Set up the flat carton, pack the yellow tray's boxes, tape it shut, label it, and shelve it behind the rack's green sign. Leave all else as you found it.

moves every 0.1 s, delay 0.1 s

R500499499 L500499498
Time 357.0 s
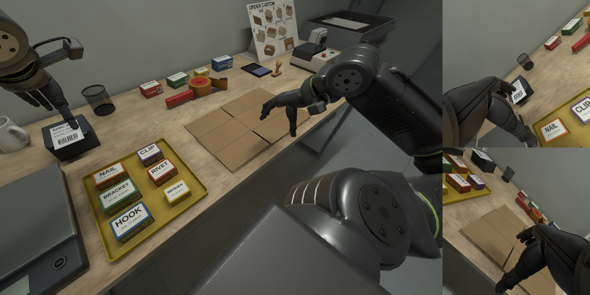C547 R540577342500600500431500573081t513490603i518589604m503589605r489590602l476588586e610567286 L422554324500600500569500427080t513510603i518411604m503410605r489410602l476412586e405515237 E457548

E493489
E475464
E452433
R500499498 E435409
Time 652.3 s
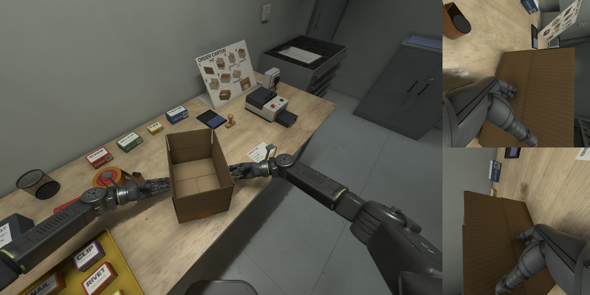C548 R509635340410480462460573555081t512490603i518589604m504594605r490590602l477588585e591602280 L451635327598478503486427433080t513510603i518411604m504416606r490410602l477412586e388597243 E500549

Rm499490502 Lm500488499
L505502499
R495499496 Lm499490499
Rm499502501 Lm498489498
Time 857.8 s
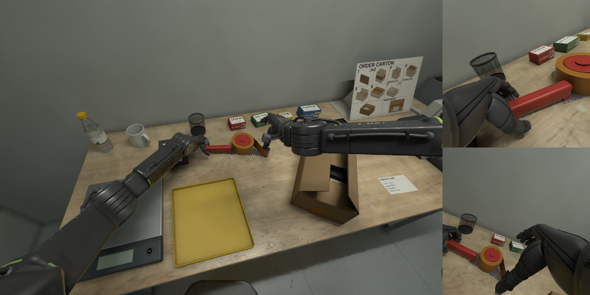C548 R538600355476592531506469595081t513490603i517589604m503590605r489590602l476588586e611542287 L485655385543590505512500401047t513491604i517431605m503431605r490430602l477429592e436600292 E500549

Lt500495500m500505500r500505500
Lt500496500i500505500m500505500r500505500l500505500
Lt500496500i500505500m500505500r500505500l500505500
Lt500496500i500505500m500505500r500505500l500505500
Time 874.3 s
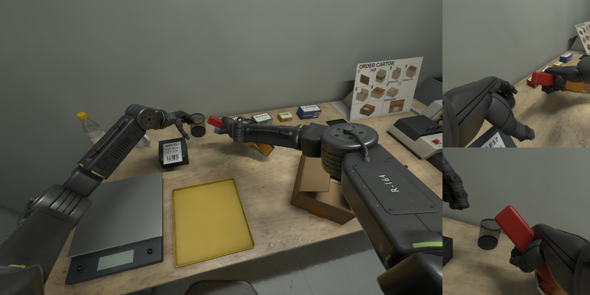C548 R500627390456586525506475597000t516541594i517533576m504527572r493523572l481534585e571568308 L470613374551586500482511402072t513503604i518419605m503418605r489418603l477417589e408593284 E500549

R510470506505504506500 L490487477508513504500
R505483502t497522485 L495492487504507502500
Rt497522485
hold
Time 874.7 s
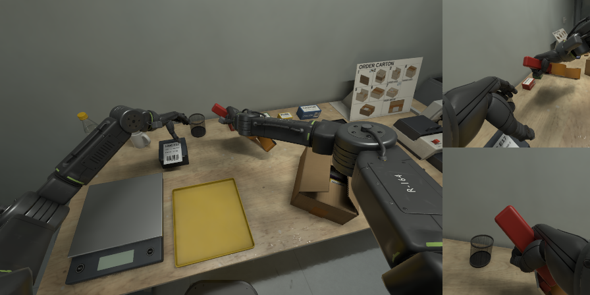C548 R503619393451581532512470595000t515542594i517533576m504527571r493523572l481534585e574567308 L467610368548588502469519407072t513503604i518419605m503418605r489418603l477417589e403592281 E500549

hold
hold
hold
R506484501502502501500 L497493488504506502500
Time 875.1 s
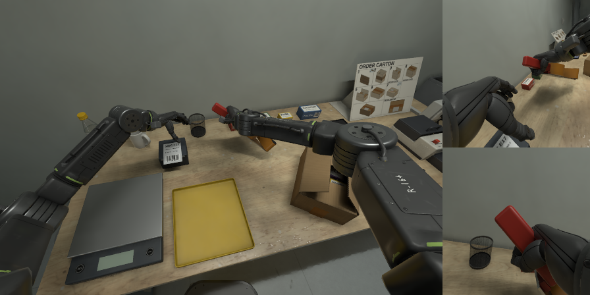C548 R503619393451581532512470595000t514543593i517533575m503527571r493523571l481534585e574567307 L467610367548588501468519407072t513503604i518419605m503418605r489418603l477417589e403591280 E500549

R512472506504504504500 L493487478508511503500
R517462511506506507500 L490482470512516505500
R520460513506507508500e512492498 L490480468513517505500
R521459514506506509500 L492481469513518506500
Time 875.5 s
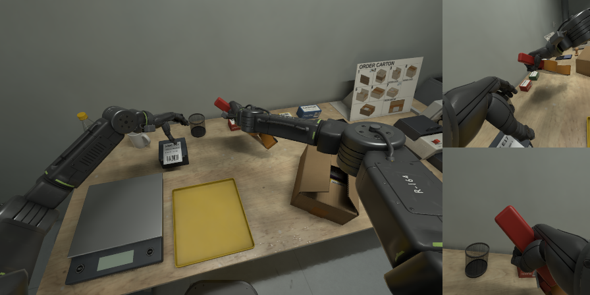C548 R506610396448577537519467593000t514543593i517533575m503527571r493523571l481534585e578566306 L464606361545589504457525413072t513503604i518419605m503418605r489418603l477417589e397590275 E500549

R522459515506506509500 L493482472512518506500
R522460514507506509500 L494484475512519506500
R523460513507507508500e509494498 L496485478512519505500
R522459511507507508500 L499486482512519505500
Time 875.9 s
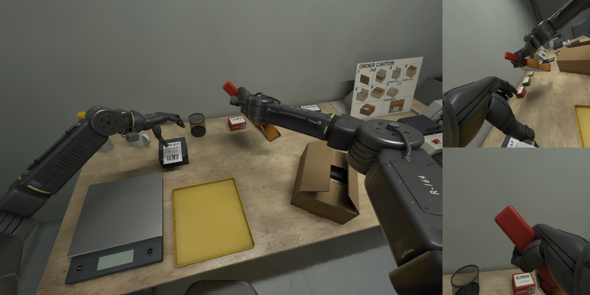C548 R513597402442567546529464589000t514543593i517533575m503527571r493523571l481534585e582564305 L462601353539592508439533428072t513503604i518419605m503418605r489418603l477417589e392587271 E500549

R522459510507507509500 L502486485512518505500
R521459508507507509500 L505486487512518505500
R522460506507507510500 L508486489513518505500
R522459504508507511500e509499496 L510487491513518506500
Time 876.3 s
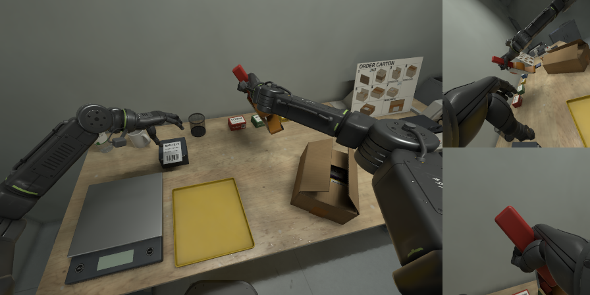C548 R520584406440557556540461583000t514543593i517533575m503527571r493522571l482534585e586563304 L462596349536592513424538448072t513503604i518419605m503418605r489418603l477417589e391586271 E500549

R523459501509508512500 L512488492512518506500
R525459499509508512500 L514489492512518506500
R526460498509509512500 L515489492512518506500
R526461497509509512500l501499499e509503495 L518489494513518505500
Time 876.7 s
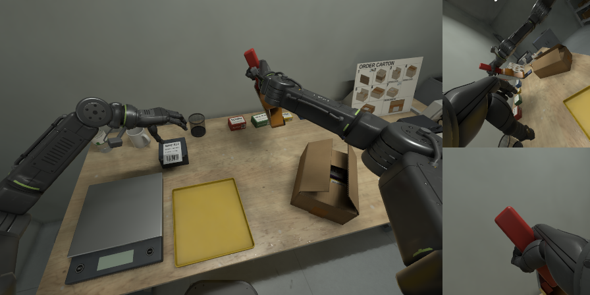C548 R527570407438542566553460575000t513543593i517533575m503527571r493522570l482534585e590564302 L466593346533592520412538470072t513503604i518419605m503418605r489418603l477417589e393586274 E500549

R525462496509509512500t499521485l502499499 L519490495512518505500
R525462494509508512500 L521490496512518505500
R525461493509508512500 L522490497513518506500
R526461492509508512500e508500495 L525491497513518506500
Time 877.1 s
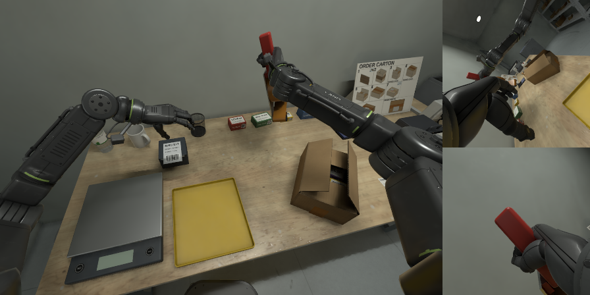C548 R536557407440526575565462566000t513543593i518533575m503527571r493521569l483534584e593565300 L472589346532591526406535494072t513503604i518419605m503418605r489418603l477417589e398585280 E500549

R528462491509509513500t498522484 L527491498513518506500
R529462489509509513500t498522483 L530491498512518505500e519492523
R530462487508509513500 L532492498512518505500e517486524
R531462486508508512500t498522483e506507495 L534492499513518505500e515479525
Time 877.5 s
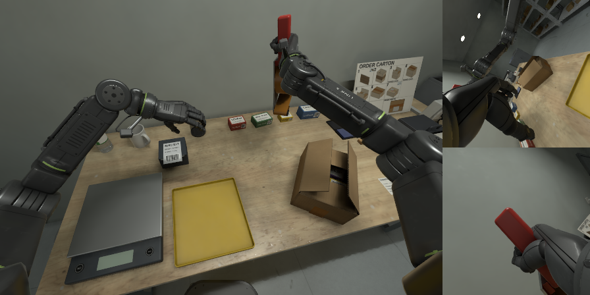C548 R545545405445509583577467555000t512544592i518532575m503528570r493521569l483533584e597565297 L481587346532589532406528518072t513503604i518419605m503418605r489418603l477417589e403583287 E500549

R530464486508508512500 L535494501513518505500
R527469488508507510500e498515497 L537494502513518505500e524482526
R521476491506506508500 L539495503513517505500e527481526
R513485495504504505500 L541495504513517506500
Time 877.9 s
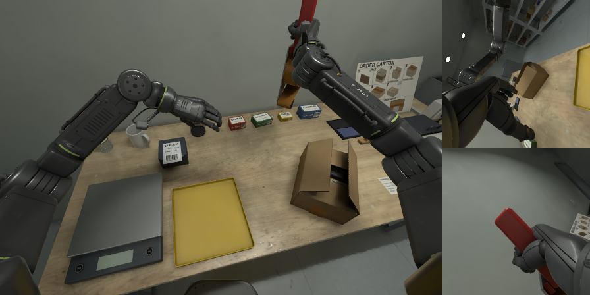C548 R555533401452495587585474545000t511544592i518532574m503528570r493521569l483533584e597569296 L493585347534586538411518541072t513503604i518419605m503418605r489418603l477417589e410577295 E500549

L542495504513517506500e533480525
L538496504511515505500e530480522
L530497503508511503500
L518498502505507502500
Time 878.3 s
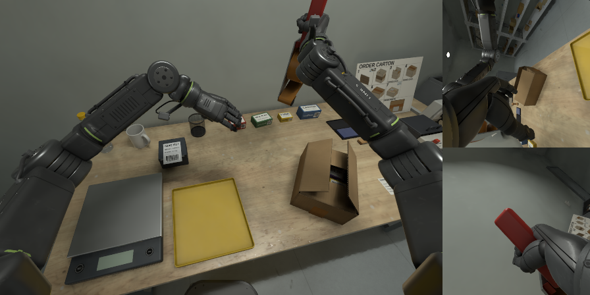C548 R557531401454491589587476542000t511544592i518532574m503528570r493521569l483533584e597570296 L506584349536583542419505559072t513503604i518419605m503418605r489418603l477417589e419571302 E500549

R498498497
L501498499501501500500
hold
hold
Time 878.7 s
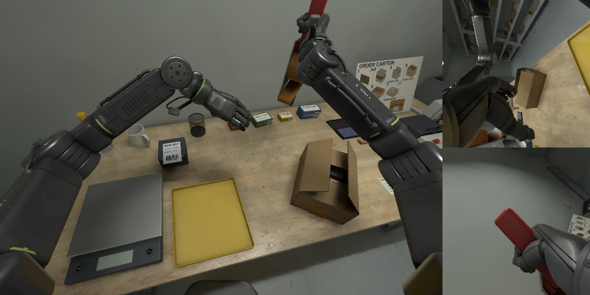C548 R557531400455491589587476542000t511544592i518532574m503528570r493521569l483533584e597570296 L510583350537582543422503562072t513503604i518419605m503418605r489418603l477417589e421570303 E500549

hold
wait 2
R498498499
hold
hold
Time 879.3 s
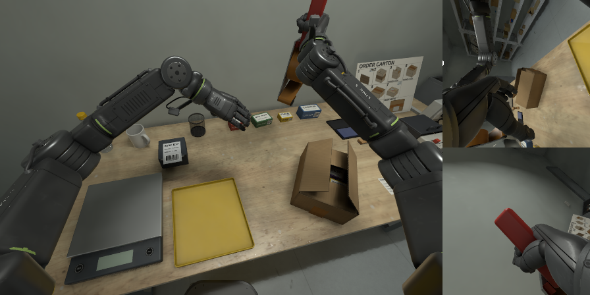C548 R557531401454491589587476542000t511544592i518532574m503528570r493521569l483533584e597570296 L510583350537582543422503562072t513503604i518419605m503418605r489418603l477417589e421570303 E500549

R498498498
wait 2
B499498501
B497492503
L499499498 B495484506
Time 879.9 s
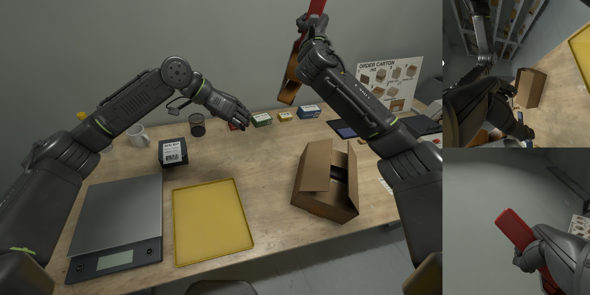C548 R557531401454491589587476542000t511544592i518532574m503528570r493521569l483533584e598570296 L510583349537582543422503562072t513503604i518419605m503418605r489418603l477417589e422570303 E500549

B492475510
B489467513
L504499497 B487459516
B485452518
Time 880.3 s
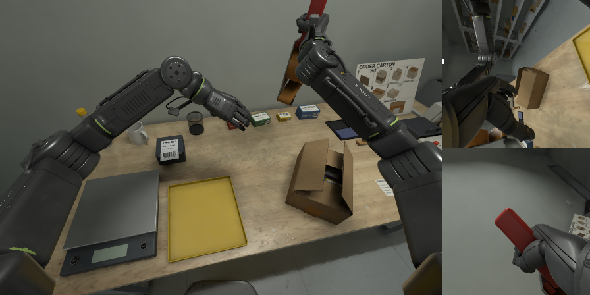C548 R557531400455491589587476542000t511544592i518532574m503528570r493521569l483533584e600570295 L510583349538582543422503562072t513503604i518419605m503418605r489418603l477417589e424570302 E500549

B483446521
Rt498522483 B481441523
Rt498522482 B480438524
B480435524
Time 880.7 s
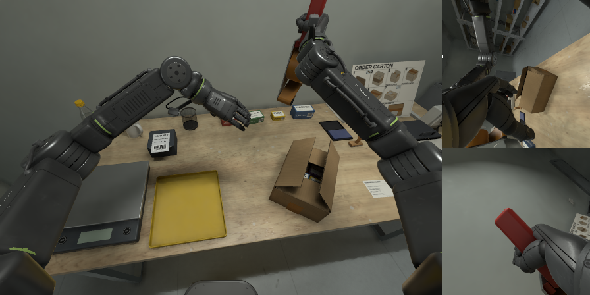C548 R557531400454491589587476542000t511544592i518532574m503528570r493521569l483533584e600570295 L509583349537582543422503562072t513503604i518419605m503418605r489418603l477417589e424570301 E500549

B479434525
R500499499499500499500t498522481 B479434525
B480436525
B481438524
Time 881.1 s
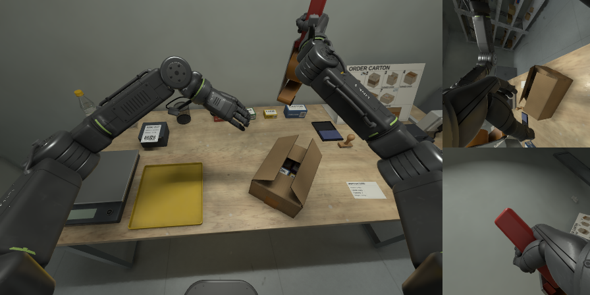C548 R557531401454491589587476542000t510544591i518531574m503528569r493521568l483533584e599570296 L509583350537582543422503562072t513503604i518419605m503418605r489418603l477417589e423570302 E500549

B481441523
B483446521
B485452518
R497498498 B487459515
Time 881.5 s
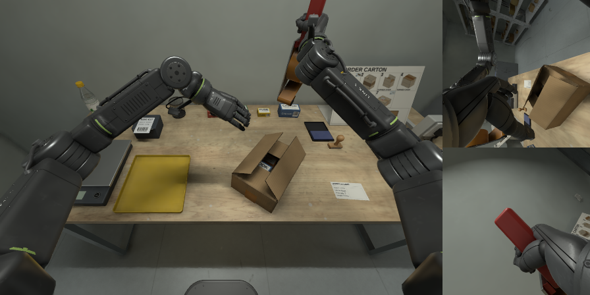C548 R557531401454491589587476542000t510545591i518531574m503528569r493521568l483533584e598569296 L509583350537582543422503562072t513503604i518419605m503418605r489418603l477417589e422570303 E500549

B489467513
B492475510
B494483507
hold
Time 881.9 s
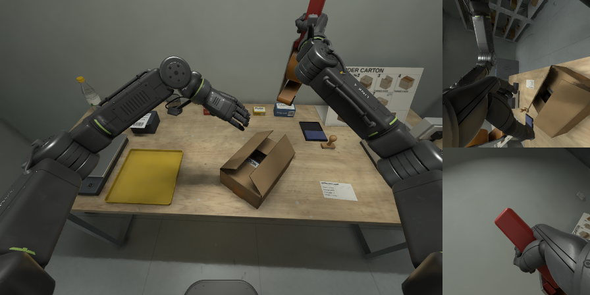C548 R556531401454491589587476543000t510545591i518531574m503528569r493521568l483533584e596570297 L509583350537582543422503562072t513503604i518419605m503418605r489418603l477417589e420570303 E500549

hold
hold
hold
hold
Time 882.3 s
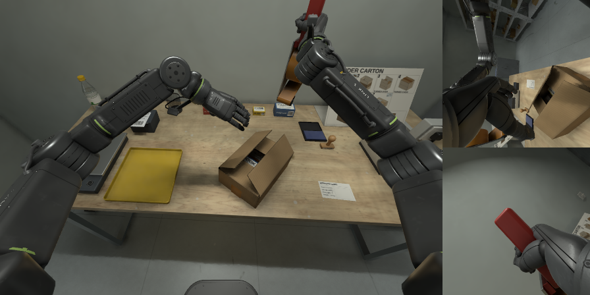C548 R556531401454492589587476543000t510545591i518531574m503528569r493521568l483533584e597569296 L509583350537582543422503562072t513503604i518419605m503418605r489418603l477417589e421570303 E500549

hold
hold
hold
hold
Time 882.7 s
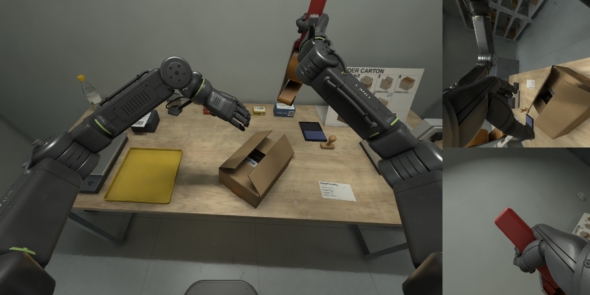C548 R557531401454491589587476542000t510545591i518531574m503528569r493521568l483533584e597570296 L509583350537582543422503562072t513503604i518419605m503418605r489418603l477417589e421570303 E500549

hold
R499501498e498503501 L499503498e502504501
R500508498e498510501 L500509498e502511501
R500518498e498519501 L500519498e502520500
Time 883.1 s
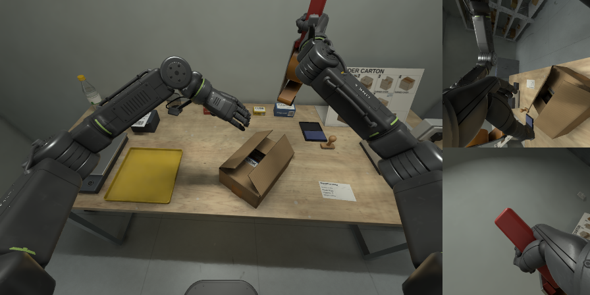C548 R557531401454491589587476542000t510545591i518531574m503528569r493521568l483533584e597570296 L509583349537582543422503562072t513503604i518419605m503418605r489418603l477417589e421571303 E500549

R499527498e498526501 L499527498e501526500
R499530498e498529501 L499531499e501529500
R498531498e498530501 L499532499e501530500
R499528498e498528501 L499529498e502529500
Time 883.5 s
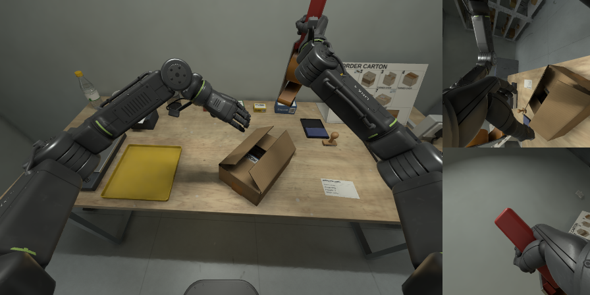C548 R557532401454492589587476542000t510545591i518531574m503528569r493521568l483533584e597572296 L509585350537582543422503562072t513503604i518419605m503418605r489418603l477417589e421572303 E500549

R499524498e498525502 L499524498e502526500
R499522498e498524502 L499523498e502525501
R499519498e498522503 L499521498e502524502
R499514498e498517503 L499515498e502519502
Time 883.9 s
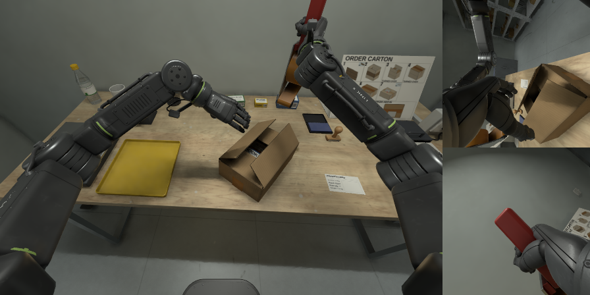C548 R557533401454491589587476542000t510545591i518531574m503528569r493521568l483533584e597572296 L509585350537582543422503562072t513503604i518419605m503418605r489418603l477417589e421572303 E500549

R499506498
hold
hold
hold
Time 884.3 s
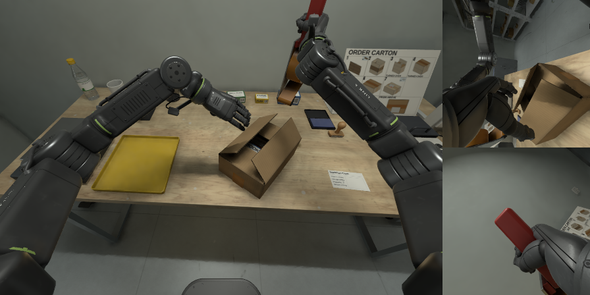C548 R557531400454491589587476543000t510545591i518531574m503528569r493521568l483533584e597570296 L509583349537582543422503562072t513503604i518419605m503418605r489418603l477417589e421570303 E500549

hold
hold
R502502500 L509504493
R507504501500500500500e498507499 L519508487500501500500
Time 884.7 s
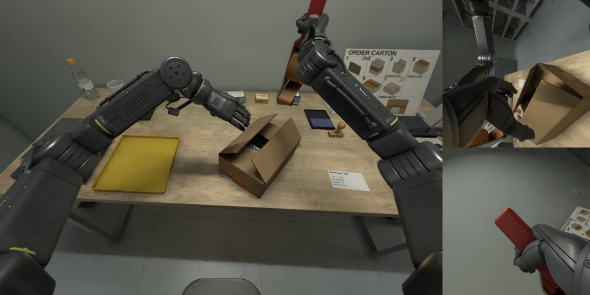C548 R557531401454491589587476543000t510545591i518531574m503528569r493521568l483533584e597570296 L510584349537582543422503562072t513503604i518419605m503418605r489418603l477417589e422570303 E500549

R512509503 L531513480
R516513504500500501500e497515497 L538516476500502500500
R517515504 L537519477500502499500
R516517504500500501500e495520496 L532521481500502499500
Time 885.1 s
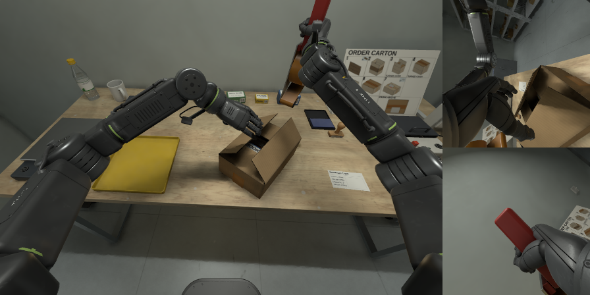C548 R561535402454491588587477543000t510545591i518531574m503528569r493521568l483533584e597574295 L521589343538582542423503563072t513503604i518419605m503418605r489418603l477417589e427573305 E500549

R514517504500500501500e492521497 L521522487
R511518503500500502500 L511523492
R508518502 L503525495500501499500
R504519501e492516497 L500526497
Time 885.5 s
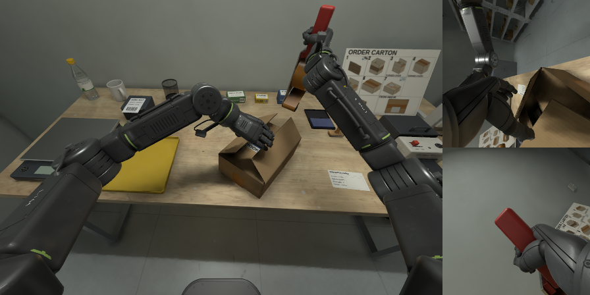C548 R566541404454490588588479543000t510545591i518531574m503528569r493521568l483533584e595580293 L527596340539582542423503564072t513503604i518419605m503418605r489418603l477417589e430577304 E500549

R502520500 L499526497
R502522501499500500500e486521497 L499525497
R502523501 L498525498
R500525500 L498525499
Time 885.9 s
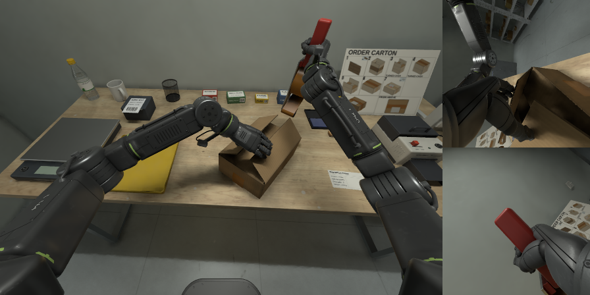C548 R567549405454490588588479543000t510545591i518531574m503528569r493521568l483533584e592586292 L527605340540582542424504565072t511503604i517417605m503418605r489418603l477417589e430582302 E500549

R499525500499501500500e484521496 L498524500
R499525499 L498521500t502500501
R499525499e483521495 L498518500
R500526499499500500500 L499515500t504500501i502502501
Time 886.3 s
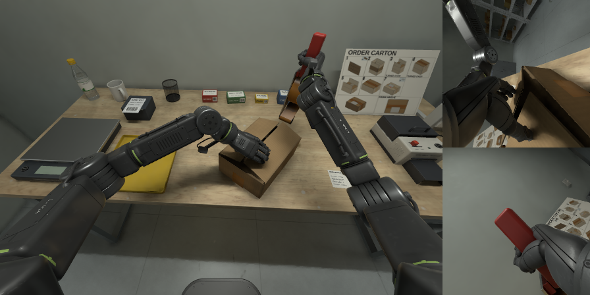C548 R568558405455490589588480543000t510545591i518531574m503528569r493521568l483533584e588593290 L527611340540582542424504565072t510503604i516417605m503418605r489418603l477417589e430585301 E500549

R499524499 L499512500500500501500
R499522499e485515495 L499509500t506501500
R498521498 L499507500
R497521497e479518494 Lt507502499i504501500
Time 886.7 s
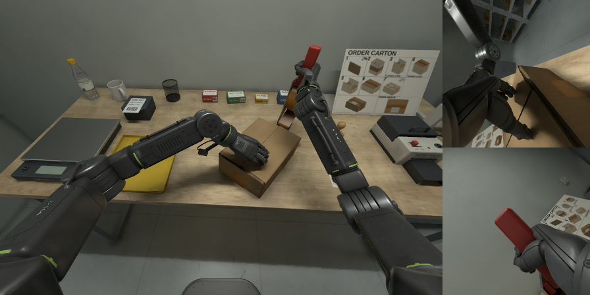C548 R567566405455491589588480543000t510545591i518531574m503528569r493521568l483533584e583599288 L527613340540582542424504565070t510502605i516418605m503418605r489418603l477417589e430586301 E500549

R496518497 Lt508503500
R496515497 Lt508503500
R497508497 Lt508503500i505501500
R498504498 Lt509503500
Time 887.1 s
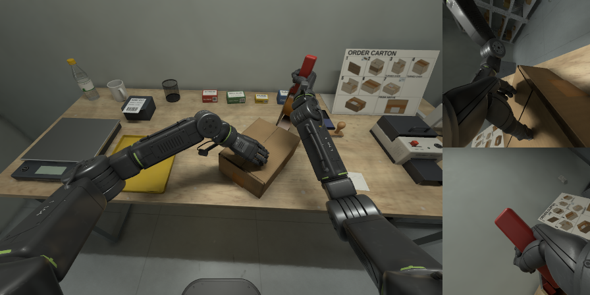C548 R567571405455491589588480543000t510545591i518531574m503528569r493521568l483533584e579603286 L527613340540582542424504565071t510502605i516418605m503418605r489418603l477417589e430586301 E500549

hold
Li505501501
Lt509503499
Lt509504499
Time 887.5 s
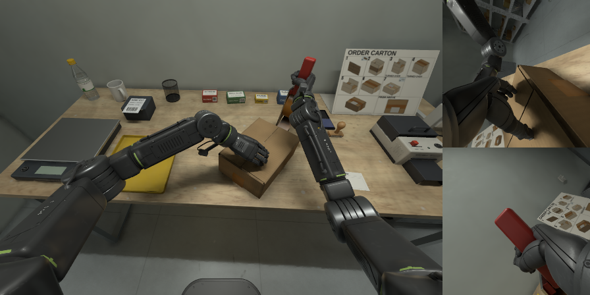C548 R566572404455491589588480543000t510545591i518531574m503528569r493521568l483533584e578604286 L527613340540582542424504565071t511502605i517419605m503418605r489418603l477417589e430586301 E500549

hold
R499498499 Lt509504499
R499498499500500500500
R499498500 Lt509503499
Lt509503500
Lt509502500
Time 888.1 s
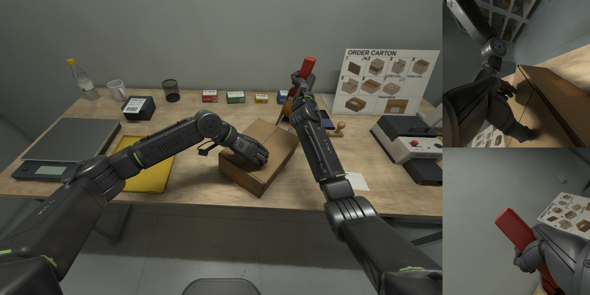C548 R566572405455490589588481543000t510545591i518531574m503528569r493521568l483533584e578604286 L527613340540582542424504565073t512504604i518419606m503418605r489418603l477417589e430586301 E500549

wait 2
R497498497
R496498495
R493498493
R492498491 Lt509501500
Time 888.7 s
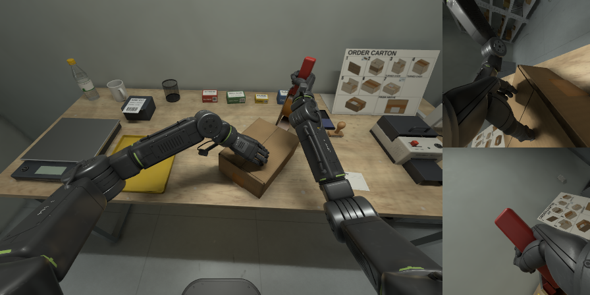C548 R566572404455490589588481543000t510545591i518531574m503528569r493521568l483533584e578604285 L527613340540582542424504565072t512504604i518419606m503418605r489418603l477417589e430586301 E500549

R491498490
R491498489
R491498490e503503496
R491498490
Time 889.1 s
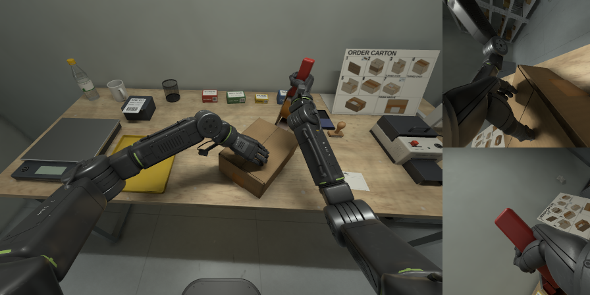C548 R564572401455490589588481543000t510545591i518531574m503528569r493521568l483533584e578606283 L527613340540582542424504565072t512504604i518419606m503418605r489418603l477417589e430586301 E500549

R492498491
R493498493
R495498495 Lt510501500i505500499
hold
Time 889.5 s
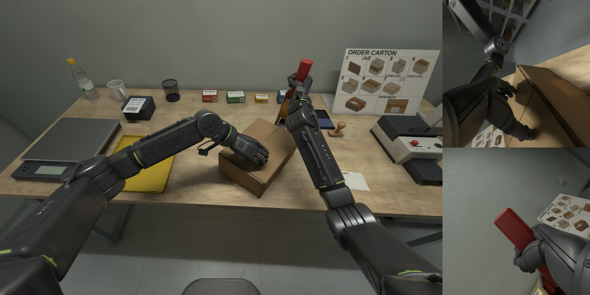C548 R561571398455490589588480543000t510545591i518531574m503528569r493521568l483533584e578607282 L527613340540582542424504565072t512504604i518419606m503418605r489418603l477417589e430586301 E500549

R498499498499500500500t498522481
Lt509500500
Li504500501
Li503500501
hold
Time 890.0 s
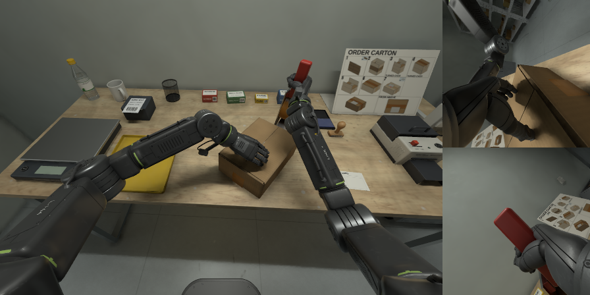C548 R561571398455490589588480543000t509545591i518531574m503528569r493521568l483533584e579607282 L527613340540582542424504565072t513503604i518418605m503418605r489418603l477417589e430586301 E500549

Li503501501
R498498497
R497498496
R496498495
R495499495
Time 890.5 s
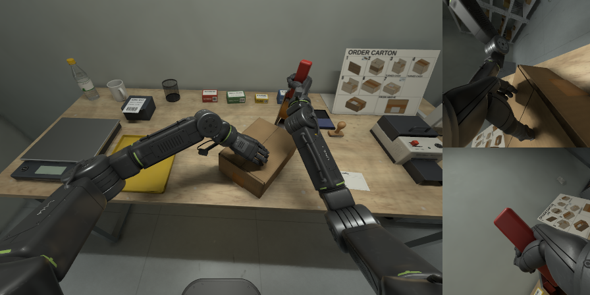C548 R561571397455490589588480543000t509545591i518531574m503528569r493521569l483533584e579607282 L527613340540582542424504565072t513503604i518418606m503418605r489418603l477417589e430586301 E500549

R495498495 Lt509500501i503501500
R495498496
R496498497t498522480
Ri500496494
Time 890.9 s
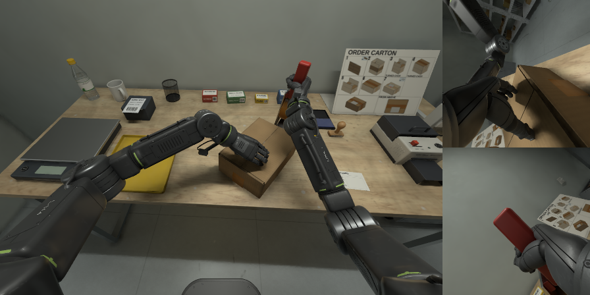C548 R560571396455490589588480543000t509545591i518531574m503528569r493521569l483533584e578608281 L527613340540582542424504565072t513503605i518418605m503418605r489418603l477417589e430586301 E500549

Lt503499500i501502500m500501500
Rt498522480i501496493 Lt501494501i500504501m500502501
Lt501490501i500506501m500503500
Lt501490501
Lt502492501i501506501m500501500
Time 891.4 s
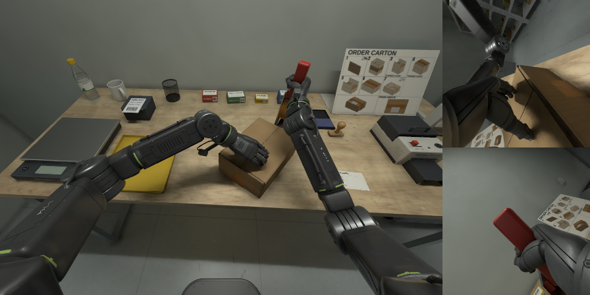C548 R560571396455490589588480543000t509545590i518530572m502528569r493521569l483533584e579608281 L526613340539582542424504565069t510501605i516418605m503421605r489418603l477417589e430586301 E500549

R499499499498500501500 Lt503495501i501505501
R499499498 Lt503498500i501504500m500499500
R499499498497500502500 Lt503500500i501503500m500499500
Lt504501500m500498500
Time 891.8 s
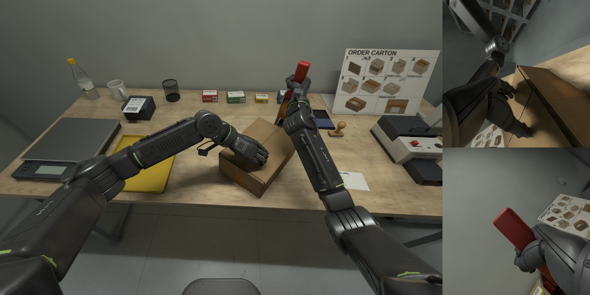C548 R560571396454490588588480543000t509545590i518530572m503528569r493521569l483533584e579608281 L526613340540582542424504565067t509499605i516418605m503421605r489418603l477417589e430586301 E500549

R499499499496500503500 Li502502501
R499499499 Lt504502500
Ri501497494 Li502501501
R498500498497501502500
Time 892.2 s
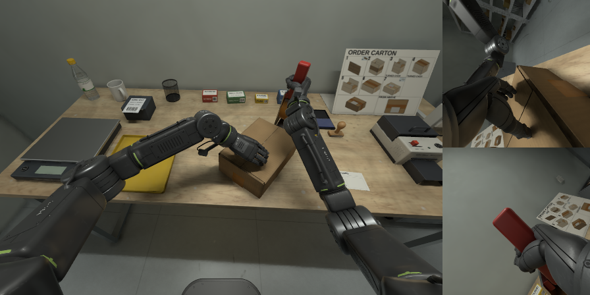C548 R560571396454491589588483544000t509545590i518530571m502528569r493521569l483533584e579607281 L526613340540582542424504565068t509499605i516418605m503419605r489418603l477417589e430586301 E500549

Lt503503500
hold
R499499499498500501500
R499499499 Lt504501500
